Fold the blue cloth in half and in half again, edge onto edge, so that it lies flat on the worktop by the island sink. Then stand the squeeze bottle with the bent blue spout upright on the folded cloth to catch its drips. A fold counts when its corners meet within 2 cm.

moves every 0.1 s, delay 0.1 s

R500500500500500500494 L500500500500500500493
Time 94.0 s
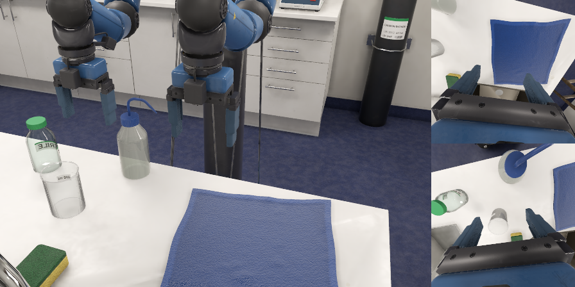C531 R430602443500600500595500468094e435569519 L493594409500600500595500468094e517560481

R505506496498502499500 L504502495499503500500
R513516488495506497486 L509506486498508499484
R521526482492510496500 L515511479498512498500
R525532479490512495477 L519513475497514498490
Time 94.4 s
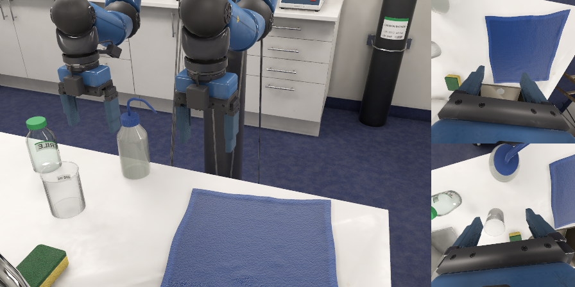C531 R434607440503600495592496462092e436569519 L495596405501600498592498460078e518559480

R528533479490514495500 L521514477497515498500
R529530480491515495493 L521512481497516497495
R530521483493516496500 L522512487498517497500
R530510487496517497496 L522511492498516497497
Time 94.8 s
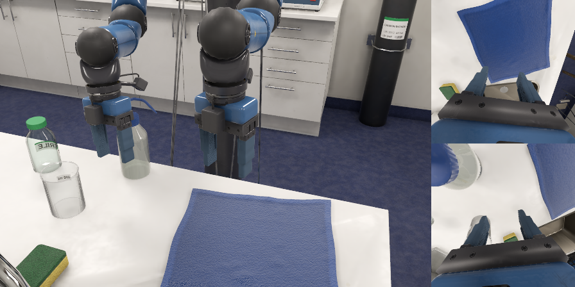C531 R446621431507598481581483444064e440572522 L504603396504600494580493440063e521555476

R530503490499518497500 L522510496498516497500
R529500493500518497496 L523510499499516497496
R528499496501517498500 L524510503499516497500
R528499498502517497496 L525510507499516497497
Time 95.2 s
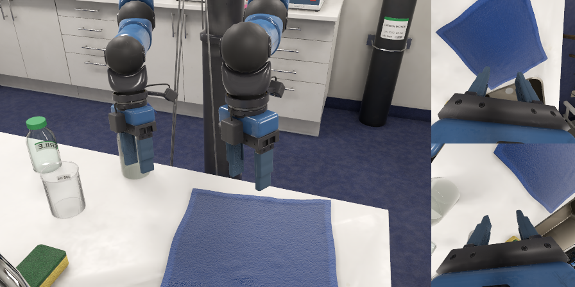C531 R459623427505597478563480425056e446569519 L514607394506599491562489422056e526557477

R528499501503517496500 L525510511500516497500
R527498504503517496497 L526509514500516497496
R526497505503517496500 L526509518500516496500
R525498507504517496496 L526508521501516496497
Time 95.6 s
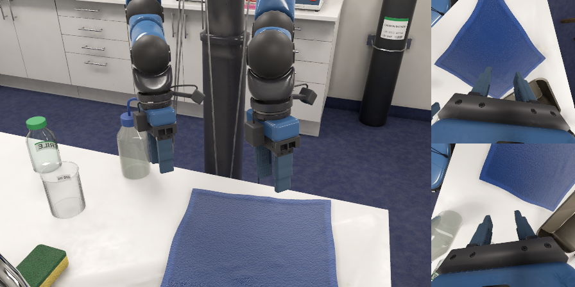C531 R471622427505598481540480410049e452565517 L526612399508599489540486409049e531567483

R524497510505516495500 L526507524501516496500
R523496511505516494497 L527507527501516496497
R523496513506516494500 L527508531502516496500
R522496515507515494500 L527506534502516496497
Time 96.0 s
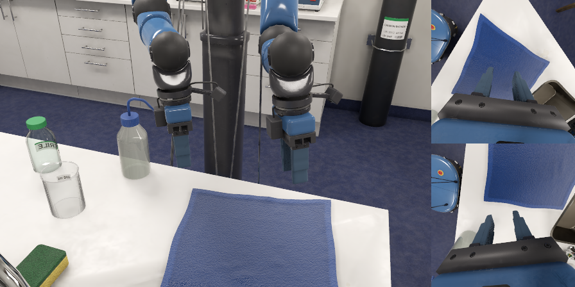C531 R482621431509599487514485402042e457563517 L538615410511599487515486402043e536577493

R521495515507514493500 L526505536502515496500
R520495516506513493496 L525505537502514496500
R517496515506512494500 L521504533502512496500
R513496513505510494500 L517503528502510497500
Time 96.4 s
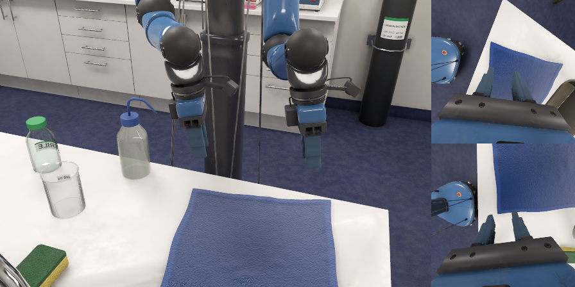C531 R491619438516598494492495400038e459564518 L549618426514598487492488401040e541587507

R508497508504506496500 L511501518501506498500
R503499504 L505501508
hold
hold
